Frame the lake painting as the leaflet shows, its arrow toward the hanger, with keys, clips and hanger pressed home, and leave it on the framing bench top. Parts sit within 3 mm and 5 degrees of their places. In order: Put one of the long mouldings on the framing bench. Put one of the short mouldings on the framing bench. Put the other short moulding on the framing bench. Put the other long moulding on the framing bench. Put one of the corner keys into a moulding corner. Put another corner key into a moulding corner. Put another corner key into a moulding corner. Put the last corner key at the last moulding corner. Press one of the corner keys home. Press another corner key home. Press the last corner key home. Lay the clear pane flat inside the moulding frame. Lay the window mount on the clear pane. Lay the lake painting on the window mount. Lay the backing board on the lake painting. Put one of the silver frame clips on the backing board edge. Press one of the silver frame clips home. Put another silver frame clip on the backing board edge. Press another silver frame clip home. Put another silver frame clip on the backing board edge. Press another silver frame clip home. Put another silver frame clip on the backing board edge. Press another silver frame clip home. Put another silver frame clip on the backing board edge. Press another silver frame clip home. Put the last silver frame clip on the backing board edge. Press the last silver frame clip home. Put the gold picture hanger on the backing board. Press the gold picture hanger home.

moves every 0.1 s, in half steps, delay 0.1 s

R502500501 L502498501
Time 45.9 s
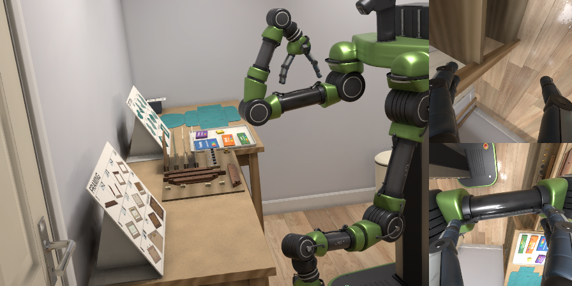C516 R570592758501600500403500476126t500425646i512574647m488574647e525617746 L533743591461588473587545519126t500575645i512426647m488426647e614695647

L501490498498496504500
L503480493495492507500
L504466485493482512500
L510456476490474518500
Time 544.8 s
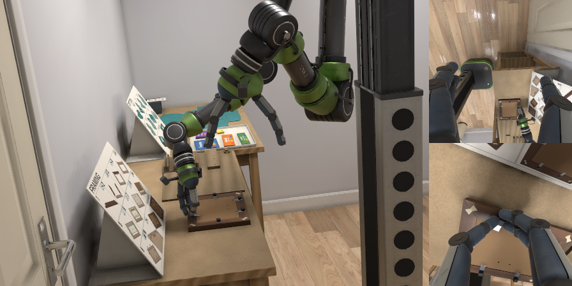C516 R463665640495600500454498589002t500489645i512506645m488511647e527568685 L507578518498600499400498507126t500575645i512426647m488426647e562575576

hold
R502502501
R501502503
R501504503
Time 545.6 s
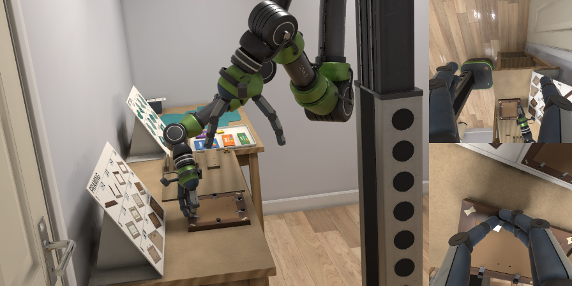C516 R463666640495600500454498589002t500489645i512506645m488511647e526567685 L507578518498600499400498507126t500575645i512426647m488426647e562575576

Rt500503499
Rt500502500m500497499
Rt500499500m500501500
Rt500499500i500502500m500502500
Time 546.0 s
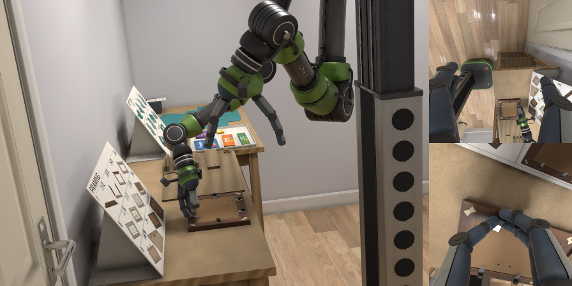C516 R463666640495600500454498589003t500489646i512506645m488511647e526567685 L507578518498600499400498507126t500575645i512426647m488426647e562575576

Rt500498500i500503500m500502500
hold
hold
Ri500502501
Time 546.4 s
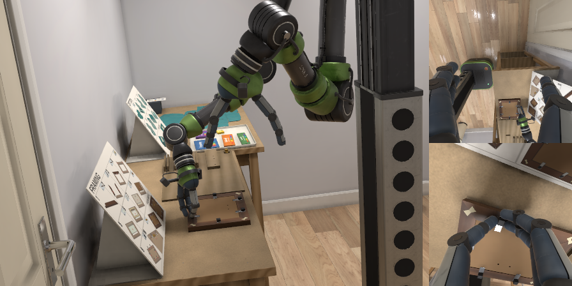C516 R463666640495600500454498589007t500487646i512509645m488513647e526567685 L507578518498600499400498507126t500575645i512426647m488426647e562575576

Ri500503501
Rt500499500
Ri500503501
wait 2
Rt500498500i500503501m500502500
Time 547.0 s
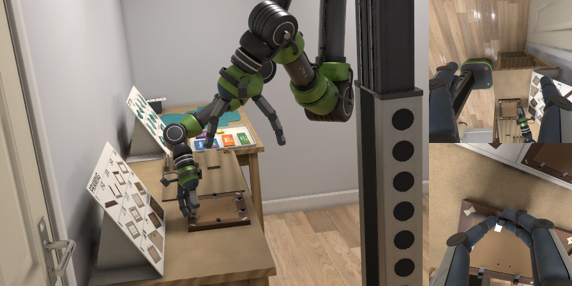C516 R463666640495600500454498589013t500484646i512514647m488514647e526567685 L507578518498600499400498507126t500575645i512426647m488426647e562575576

hold
Ri500502500
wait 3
R502496501
R502492501
R502486501
R501482503
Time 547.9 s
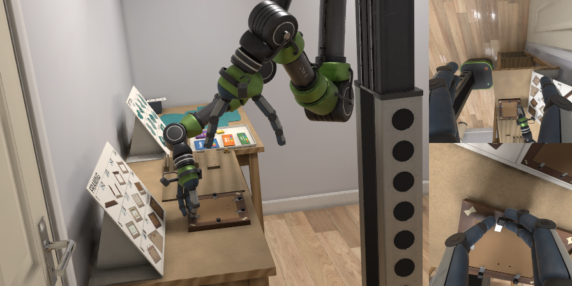C516 R463666640495600500454498589014t500484646i512515646m488515647e527567685 L507578518498600499400498507126t500575645i512426647m488426647e562575576

R503482503
R501484507
R502488512
R500492515
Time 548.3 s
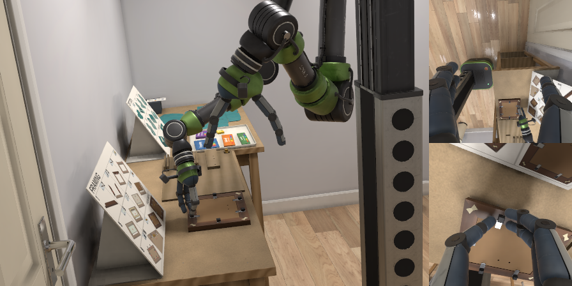C516 R463663640494600500454498589014t500484646i512515646m488515647e529568686 L507578518498600499400498507126t500575645i512426647m488426647e562575576

R499496517
R499498517
R501500518
R500500515
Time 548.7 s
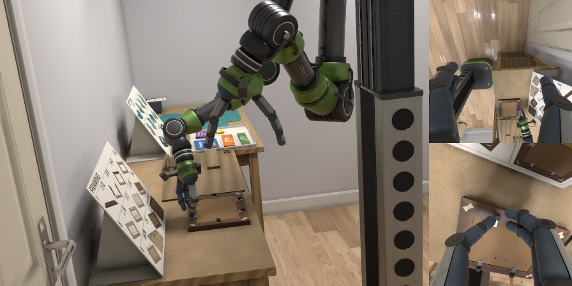C516 R462663642495600500454498589014t500484646i512515646m488515647e529569687 L507578518498600499400498507126t500575645i512426647m488426647e562575576

R501502513
hold
R501500507
hold
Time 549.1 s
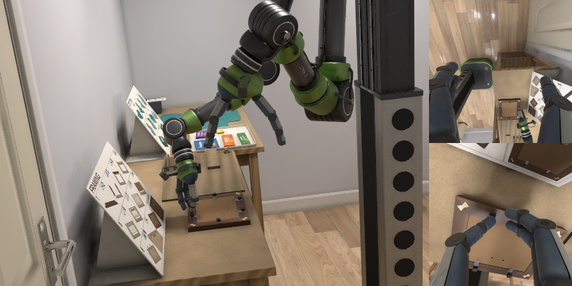C516 R462663644495600500454498589014t500484646i512515646m488515647e529569688 L507578518498600499400498507126t500575645i512426647m488426647e562575576

hold
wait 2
R502500501
R502502501
R502504501
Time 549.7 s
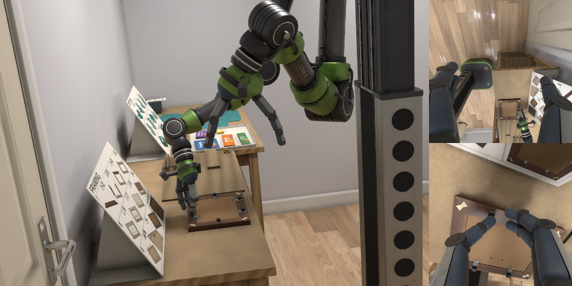C516 R462663644495600500454498589014t500484646i512515646m488515647e529569688 L507578518498600499400498507126t500575645i512426647m488426647e562575576

R501506503
hold
R501504503
R501504503
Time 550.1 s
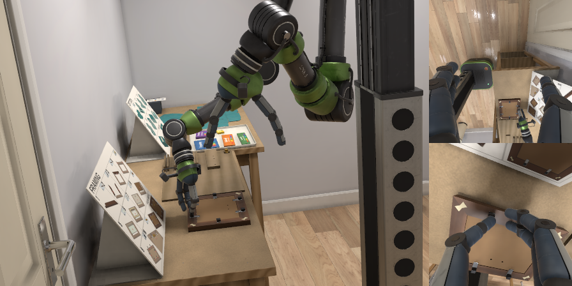C516 R462664644495600500454498589014t500484646i512515646m488515647e529569688 L507578518498600499400498507126t500575645i512426647m488426647e562575576

R501506503
R501506503
R501508503
Rt500499500
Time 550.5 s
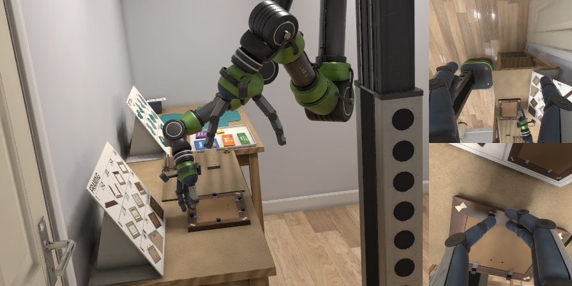C516 R462665644495600499454498589014t500484645i512515646m488515647e528568688 L507578518498600499400498507126t500575645i512426647m488426647e562575576

R503510503
R500512504
R500514504t500498501
R502514505
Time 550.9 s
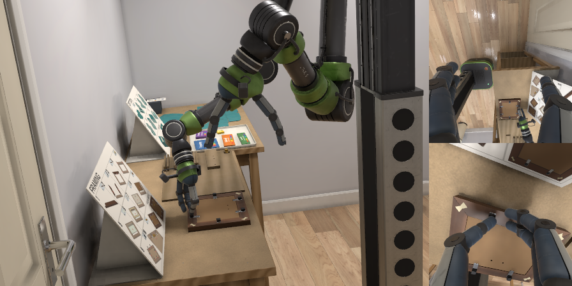C516 R462665644495600499454499589013t500485644i512515646m488515647e528568687 L507578518498600499400498507126t500575645i512426647m488426647e562575576

R501500503500500500500
Rt500497502
hold
Rt500497502
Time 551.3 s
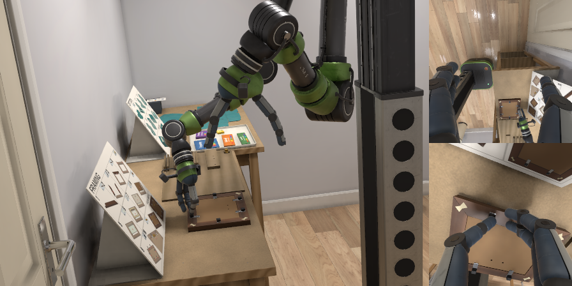C516 R462665644496600499454499589013t500484645i512515646m488515647e527568687 L507578518498600499400498507126t500575645i512426647m488426647e562575576

hold
hold
R503490503502502501500
R504478506
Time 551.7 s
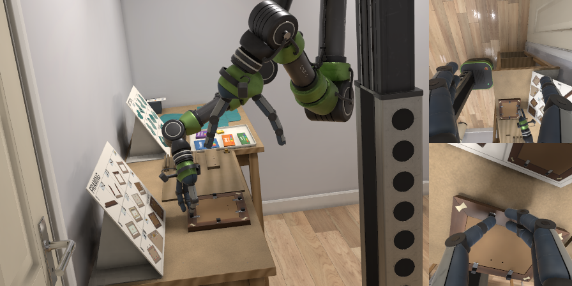C516 R462664644495600499454499589014t500484646i512515646m488515647e528568688 L507578518498600499400498507126t500575645i512426647m488426647e562575576

R505466513
R506460527503504499500t500501499
R513468556502512494500
R516480583503522493500
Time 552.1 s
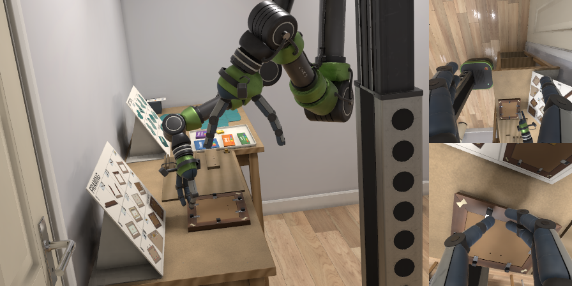C516 R462659648496600500456498590015t500483646i512515646m488515647e533571690 L507578518498600499400498507126t500575645i512426647m488426647e562575576

R521492607502530494500
R523496614502538496500
R524498617501542498500
R524498617500544500500
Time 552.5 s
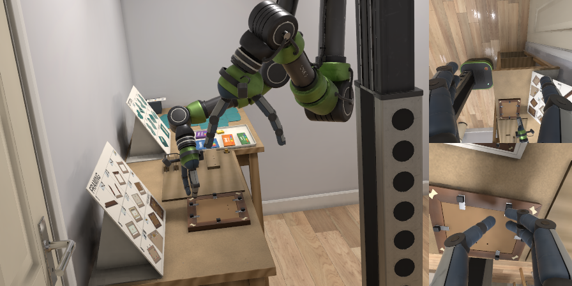C516 R466658663499600501471498596015t500483645i512515646m488515647e540574696 L507578518498600499400498507126t500575645i512426647m488426647e562575576

R524500615500544500500
R524500615500544500500
R525500613502544501500
R524500615502544501500
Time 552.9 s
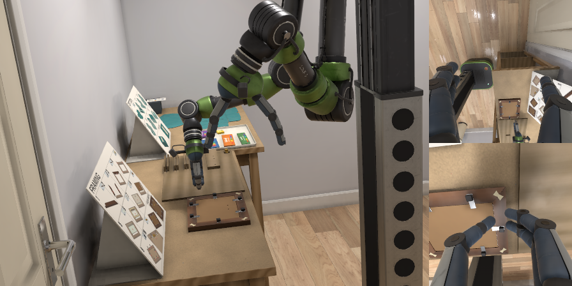C516 R470658684500600501499499600015t500483645i512515646m488515647e553576702 L507578518498600499400498507126t500575645i512426647m488426647e562575576

R524500615502542501500
R524500617500542500500
R524500615500544500500
R524498615502544501500
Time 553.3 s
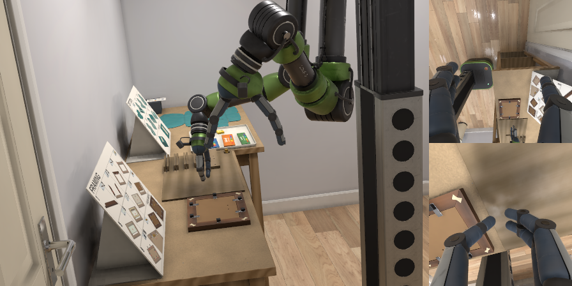C516 R474658701500600501520499598015t500483645i512515646m488515647e558577703 L507578519498600499400498507126t500575645i512426647m488426647e562575576

R524498615502544501500
R524498615502544501500
R524498617502544501500
R524498617502544501500
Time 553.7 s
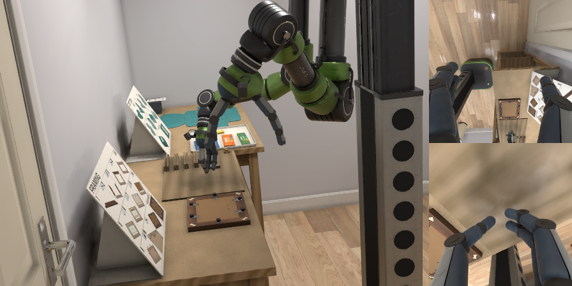C516 R478658719499600501544500590015t500483645i512515646m488515647e562577703 L507578519498600499400498507126t500575645i512426647m488426647e562575576

R524500617502544501500
R524500617502544501500
R524500617500542500500
R524498617500542500500
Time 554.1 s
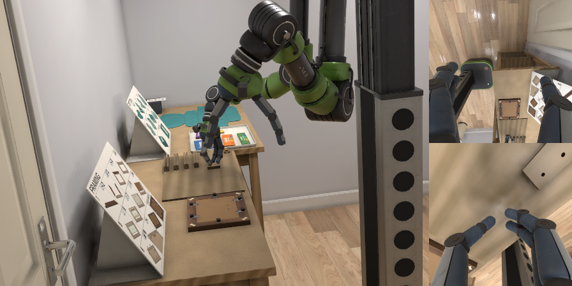C516 R482658741499600501568500574015t500483645i512515646m488515647e561577705 L507578519498600499400498507126t500575645i512426647m488426647e562575576

R524498617500544500500
R524498615502544501500
R524498615502544501500
R525496613502544501500
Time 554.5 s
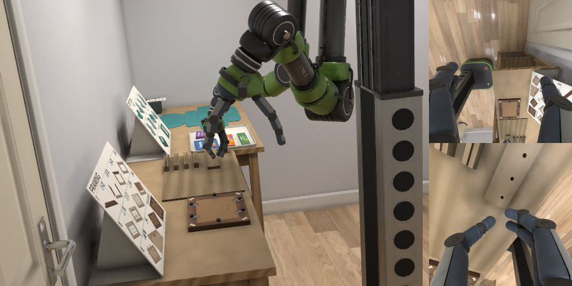C516 R485658757499600500582501557015t500483645i512515646m488515647e559577708 L507578519498600499400498507126t500575645i512426647m488426647e562575576

R524496615500544500500
R523496614501544498500
R522498616501544498500
R523498614502542501500
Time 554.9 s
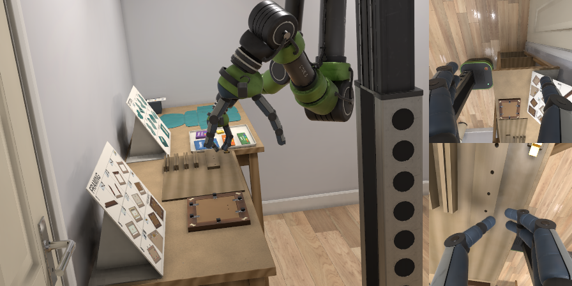C516 R489657776499600500594501535015t500483645i512515646m488515647e555576715 L507578519498600499400498507126t500575645i512426647m488426647e562575576

R524498615502542501500
R523500612502538501500
R522502605502530501500
R520506591502520501500
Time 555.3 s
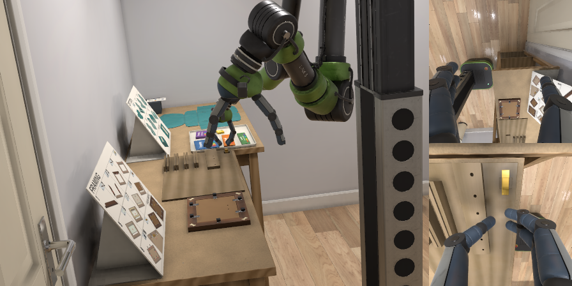C516 R493657797499600501599501511015t500483645i512515646m488515647e551573728 L507577519498600499400498507126t500575645i512426647m488426647e562575576

R515510565
R511514540
R507512518501502498500
hold
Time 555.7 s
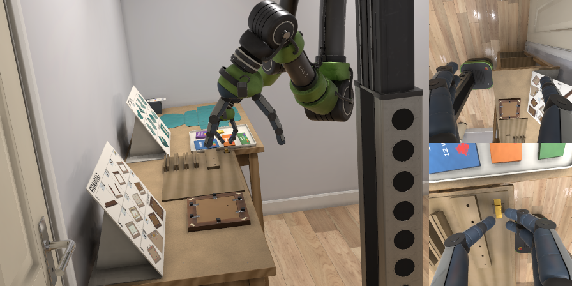C516 R495659805499600501600501506015t500483645i512515646m488515647e549570735 L507577519498600498400498507126t500575645i512426647m488426647e562575576

hold
hold
hold
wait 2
R501500498
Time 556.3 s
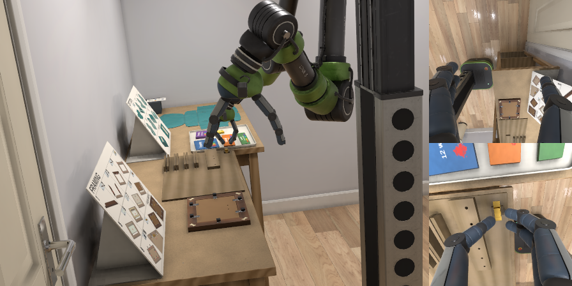C516 R496660806500600501600500506015t500483645i512515646m488515647e548569736 L507577519498600498400498507126t500575645i512426647m488426647e562575576

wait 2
R499500497t500498500i500503500m500503499
R499502497499498502500
R496506498t500498500
R496508498m500501500
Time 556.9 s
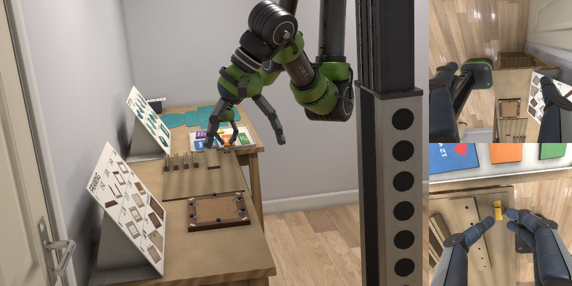C516 R495660805499600501600501506018t500482645i512517646m488517646e548569736 L507577519498600498400498507126t500575645i512426647m488426647e562575576

R494510498
R494510498
R496510500
R500512500
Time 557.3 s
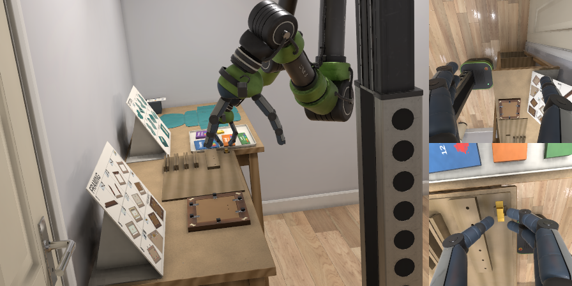C516 R494662805499600501600501507020t500481645i512518646m488518646e547569737 L507577519498600498400498507126t500575645i512426647m488426647e562575576

R502512501
R503514499
R503512499
R501512498
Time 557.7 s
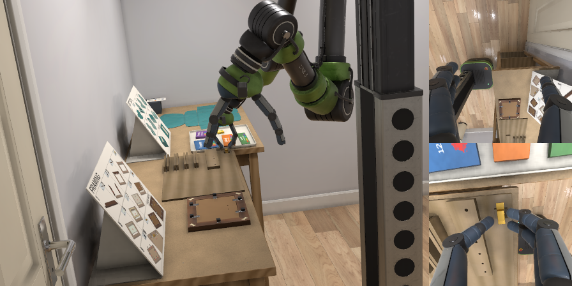C516 R494665805499600501600501507020t500481645i512518646m488518646e546567739 L507577519498600498400498507126t500575645i512426647m488426647e562575576

R500510500
R500508500
R502506501
R503506499
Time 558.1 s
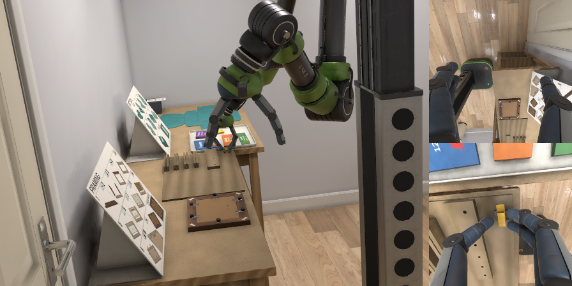C516 R494666805499600501600501507020t500481645i512518646m488518646e545567740 L507577519498600498400498507126t500575645i512426647m488426647e562575576

R503504499
hold
R500502500
hold
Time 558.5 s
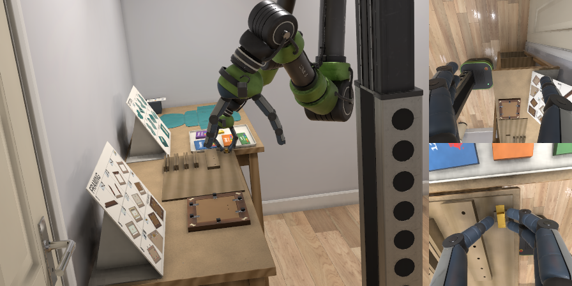C516 R494667805499600501600501507020t500481645i512518646m488518646e545566741 L507577519498600498400498507126t500575645i512426647m488426647e562575576

hold
hold
R503498499
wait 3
Rt500504500i500496500m500497500
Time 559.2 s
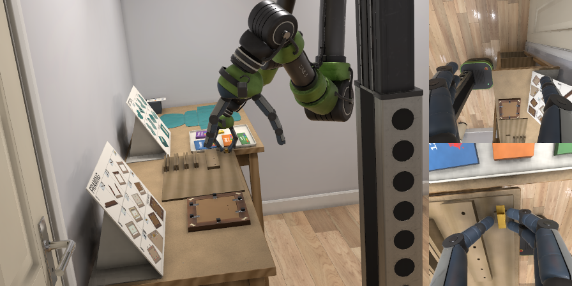C516 R494668805499600501600501507020t500481645i512518646m488518646e545566741 L507577519498600498400498507126t500575645i512426647m488426647e562575576

R504498502t500505500i500495500m500496500
Rt500505500m500496500
Rt500504500i500498500m500496500
Rt500501500i500499500m500498500
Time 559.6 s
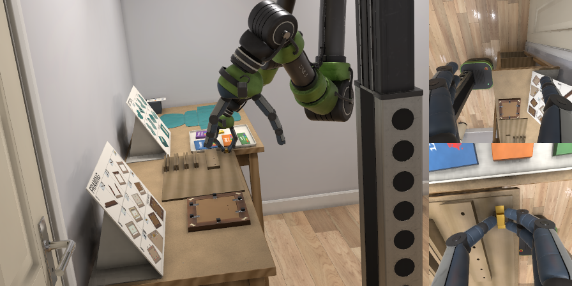C516 R494668805499600501600501507011t500486646i512514647m488514647e545566741 L507577519498600498400498507126t500575645i512426647m488426647e562575576

Rt500503499i500497499m500498499
Rt500505498i500496499m500497499
hold
Ri500494498m500495498
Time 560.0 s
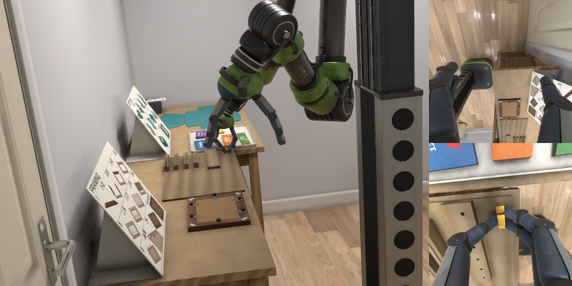C516 R494668805499600501600501507009t500488645i512514647m488514647e545566742 L507577519498600498400498507126t500575645i512426647m488426647e562575576

hold
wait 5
R501496498
R501494498
R501492498
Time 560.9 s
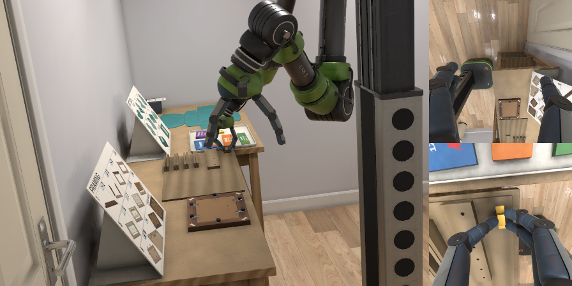C516 R494667805499600501600501507008t500488645i512514647m488514646e545566741 L507577519498600498400498507126t500575645i512426647m488426647e562575576

R503490499
R503490497498500499500
R503488499
R503486499
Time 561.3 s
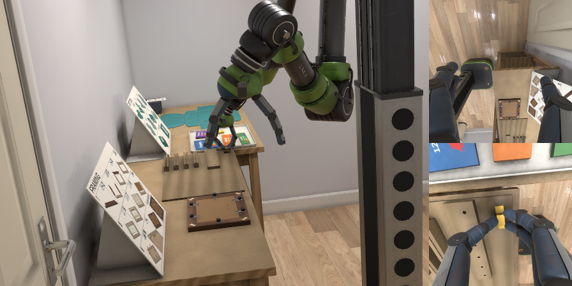C516 R494666805499600501600501507008t500488645i512513646m488513646e546567740 L507577519498600498400498507126t500575645i512426647m488426647e562575576

R503484499
R503482499
R503484499
R503484499
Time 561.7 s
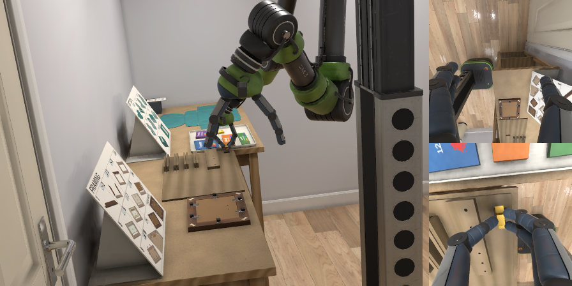C516 R494663805499600500600501507008t500488645i512513646m488513646e546568739 L507577519498600498400498507126t500575645i512426647m488426647e562575576

R503488499
hold
hold
hold
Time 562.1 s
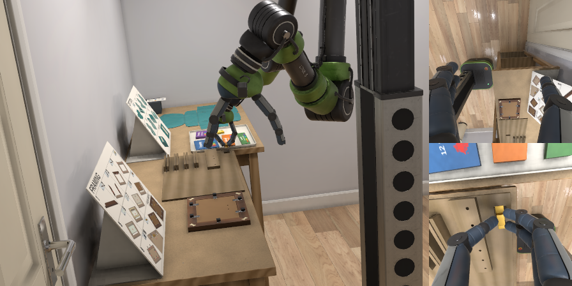C516 R494662805499600500600501507008t500488645i512513646m488513646e547568738 L507577519498600498400498507126t500575645i512426647m488426647e562575576

R500494480500494500500
R500490461500488500500
R498490434500476500500
R497492420502466501500
R498496414500458500500
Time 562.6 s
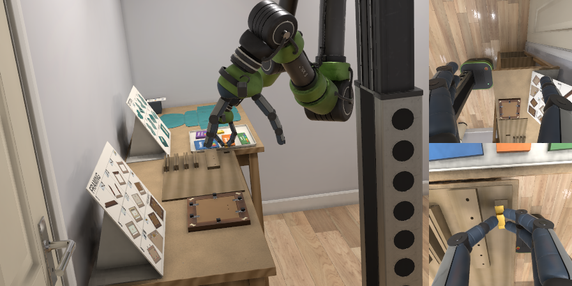C516 R494661799499600500599501515008t500488645i512513646m488513646e549571731 L507577519498600498400498507126t500575645i512426647m488426647e562575576

R497498416500456500500
R499500421500454500500
R498500423500452500500
R499500426497452501500
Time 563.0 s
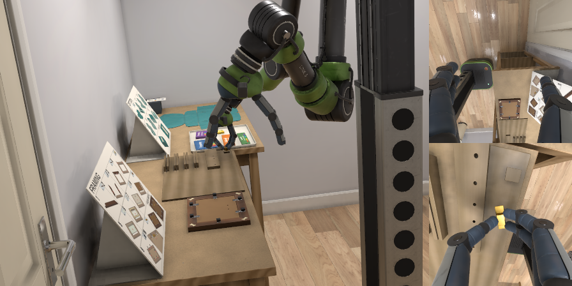C516 R493661787499600501593500536008t500488645i512513646m488513646e551573725 L507578519498600498400498507126t500575645i512426647m488426647e562575576

R498498425497452501500
R500498424497454501500
R500498424500454500500
R502498425500454500500
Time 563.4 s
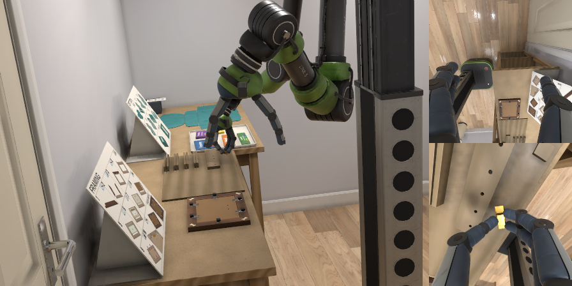C516 R492661775499600500580501560008t500488645i512513646m488513646e553575719 L507577519498600498400498507126t500575645i512426647m488426647e562575576

R502498425500452500500
R501498426500452500500
R499500426498452499500
R499500426498452499500
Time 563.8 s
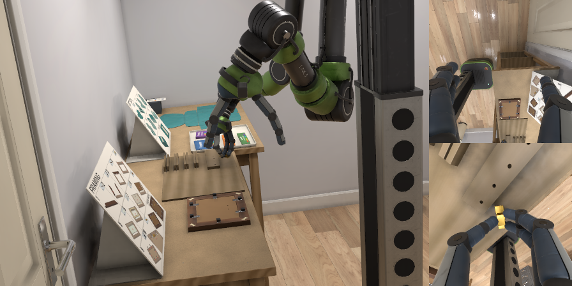C516 R492661762499600500561500579008t500488645i512513646m488513646e555576714 L507578519498600498400498507126t500575645i512426647m488426647e562575576

R499500426498452499500
R499500426500452500500
R502500425500454500500
R502500425500454500500
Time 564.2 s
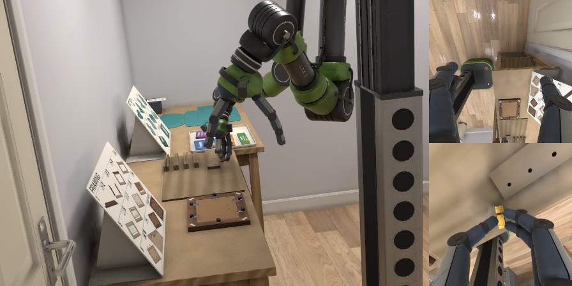C516 R491661750500600500538500593008t500488645i512513646m488513646e557577710 L507578519498600498400498507126t500575645i512426647m488426647e562575576

R502498425497454501500t500503499i500497499m500497499
R502500425497452501500t500502499
R501500426498452499500
R499500426500452500500
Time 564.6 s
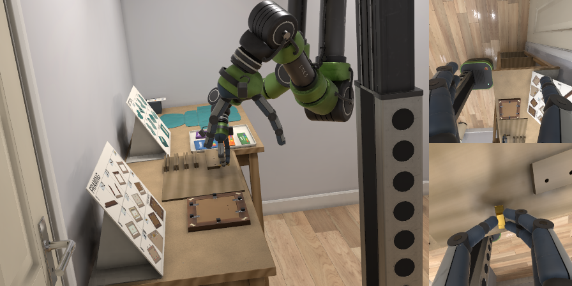C516 R491661737499600500512500599008t500488645i512513646m488513646e559577706 L507578519498600499400498507126t500575645i512426647m488426647e562575576

R499500426500454500500
R502498425500454500500
R503498427498454499500
R503498427498452499500
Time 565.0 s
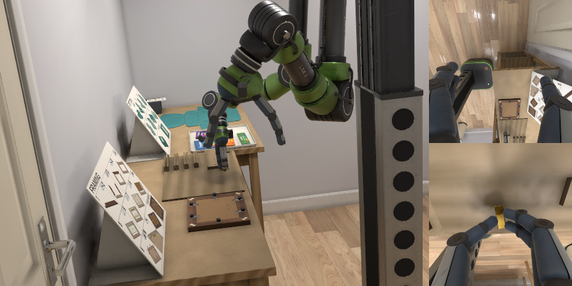C516 R490661725500600500485500599009t500487645i512513646m488513646e560577704 L507578519498600499400498507126t500575645i512426647m488426647e562575576

R504500425497452501500
R504500425497452501500
R506498426500452500500
R506498426500454500500
